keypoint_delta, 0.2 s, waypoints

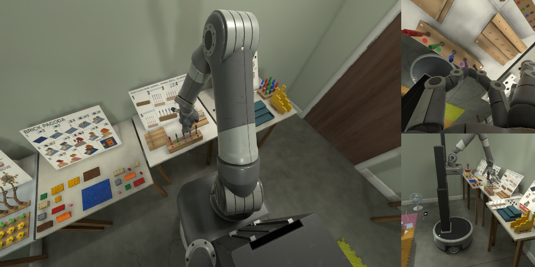R -70 794 543, 0 99 12, 48 -11 87, 0, tips 0 -10 175, 30 116 164, 0 6 177, -30 117 164. Base. Head -20 58. Camera 1740, 0 85 53, 100 0 0

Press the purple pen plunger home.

R500499500500499498500499498t500503499i500500500m500493498r500500500
